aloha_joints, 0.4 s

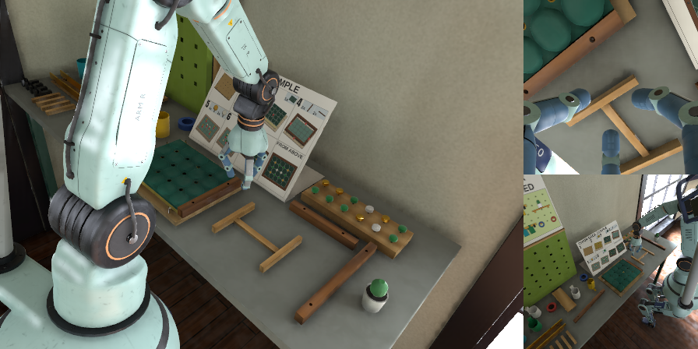R joints 6 3 125 5 41 69, 348 -24 109, 2 4 -100, 20 -98 -3, 44, tips 0 -30 147, 26 15 147, -26 15 147. Torso joints 155. Base. Camera -320 -393 678, 73 35 -59, 50 -86 12
[0.096, 0.047, 2.179, 0.090, 0.710, 1.206, 0.31, 0.000, -0.030, 0.147, 0.026, 0.015, 0.147, -0.026, 0.015, 0.147, 0.155, 0.000, 0.000, 0.000]

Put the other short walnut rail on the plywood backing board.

[0.200, 0.093, 2.111, 0.086, 0.722, 0.812, 0.31, 0.000, -0.030, 0.147, 0.026, 0.015, 0.147, -0.026, 0.015, 0.147, 0.155, 0.000, 0.000, 0.000]
